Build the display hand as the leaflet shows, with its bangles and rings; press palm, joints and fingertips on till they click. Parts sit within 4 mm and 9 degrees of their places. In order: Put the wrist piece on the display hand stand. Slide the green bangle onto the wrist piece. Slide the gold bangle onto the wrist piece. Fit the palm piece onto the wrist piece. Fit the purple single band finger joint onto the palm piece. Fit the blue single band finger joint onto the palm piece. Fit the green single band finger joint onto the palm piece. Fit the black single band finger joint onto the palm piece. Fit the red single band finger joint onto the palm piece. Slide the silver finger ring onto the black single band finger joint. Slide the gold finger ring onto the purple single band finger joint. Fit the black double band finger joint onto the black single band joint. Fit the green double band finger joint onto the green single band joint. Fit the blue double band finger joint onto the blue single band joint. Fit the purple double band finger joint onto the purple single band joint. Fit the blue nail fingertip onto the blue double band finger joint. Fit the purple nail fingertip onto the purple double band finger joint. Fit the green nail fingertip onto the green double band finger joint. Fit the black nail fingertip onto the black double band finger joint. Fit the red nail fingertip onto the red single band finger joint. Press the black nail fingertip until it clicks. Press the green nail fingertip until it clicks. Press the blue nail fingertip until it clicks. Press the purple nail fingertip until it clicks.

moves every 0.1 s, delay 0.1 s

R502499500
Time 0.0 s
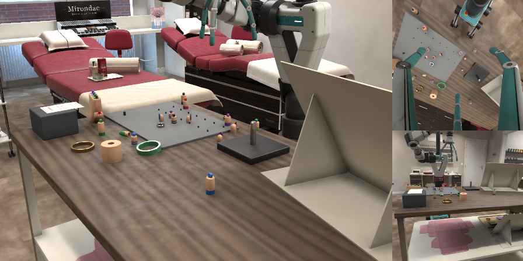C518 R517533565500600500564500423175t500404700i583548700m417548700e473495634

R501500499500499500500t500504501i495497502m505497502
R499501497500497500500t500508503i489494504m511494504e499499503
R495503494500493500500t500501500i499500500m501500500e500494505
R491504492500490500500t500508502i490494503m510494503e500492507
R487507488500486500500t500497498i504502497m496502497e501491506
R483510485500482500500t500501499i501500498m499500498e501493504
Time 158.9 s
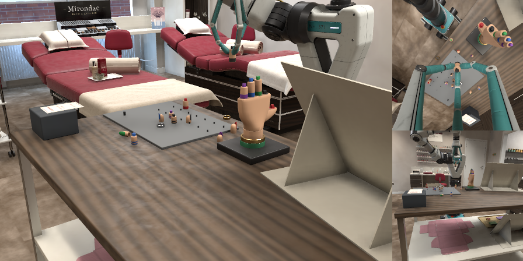C518 R525541550500600502432502427013t500486698i511506697m490506698e486480625

R526498457e507486456
R528498455
R528497456
R527498458e512491457
R524500462
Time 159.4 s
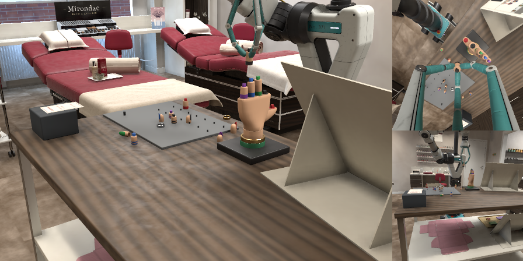C518 R536540531500600502432502427013t500486698i511506697m490506698e491474603

R521505467
R515512476
R509519484
R505522492e497508493
R503521497
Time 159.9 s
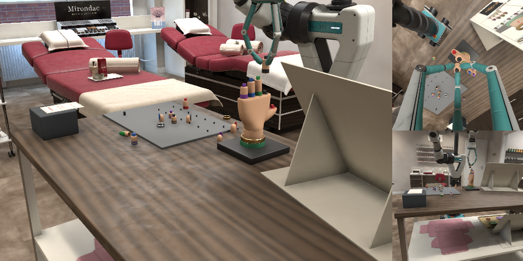C518 R543545519500600502432502427013t500486698i511506697m490506698e494475592

R502517500
R501514501t499510497m516491493
R501510501
R501507500
hold
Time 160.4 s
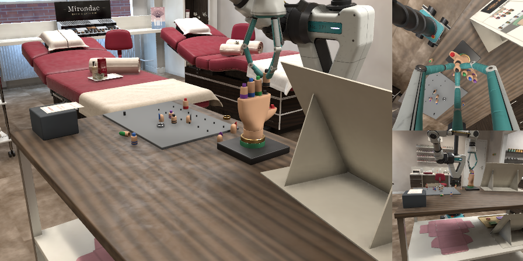C518 R543552519501600502432502427013t500485698i511506697m490506698e493477591

hold
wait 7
R501500500
R500501499501501500500
R500502499
hold
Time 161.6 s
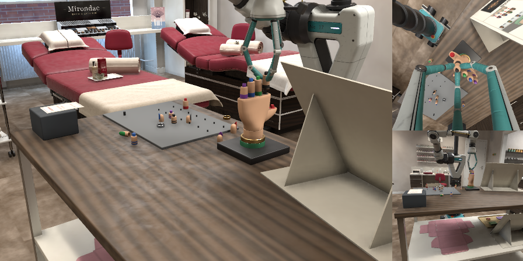C518 R543553519501600502432502427013t500485698i511506697m490506698e493477591

R501501499
hold
hold
R501500500t499511497i486492494
R501501500
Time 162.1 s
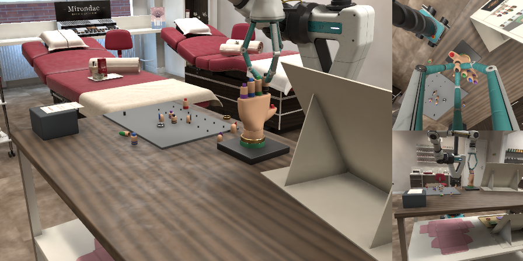C518 R543554519501600502431502427013t500485698i511506697m490506698e493478591

R501502500
R501502500
R501502499
R501502499
R502503500
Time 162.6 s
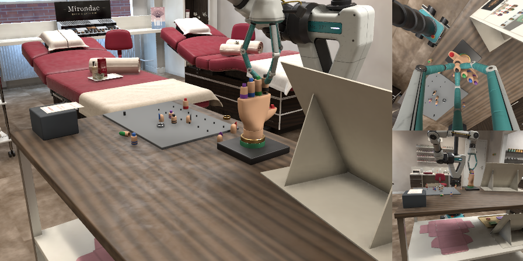C518 R542555519501600502431502427013t500485698i511506697m490506697e492478591

R502503500
R502503500
R501504499
R501505500
R501505500
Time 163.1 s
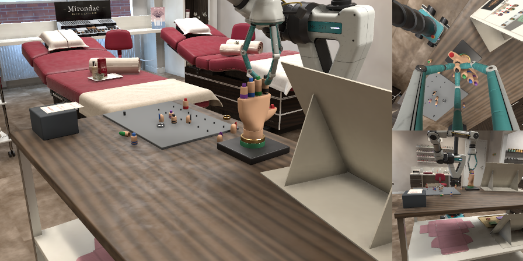C518 R542556519501600502431502427013t500485698i511506697m490506697e492479590

R502505500
R502505500
hold
hold
R501503500
hold
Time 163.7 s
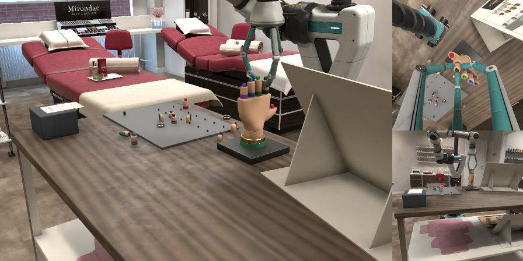C518 R542557519501600502431502427013t500485698i511506697m490506697e492479590

hold
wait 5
R502501499
R502499499
R502498499
R502497499
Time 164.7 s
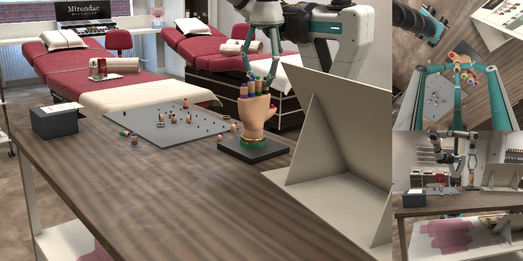C518 R542556519501600503431502427013t500485698i511506697m490506697e492479590

hold
R502496499
Rt499512496i486493495m516491494
hold
hold
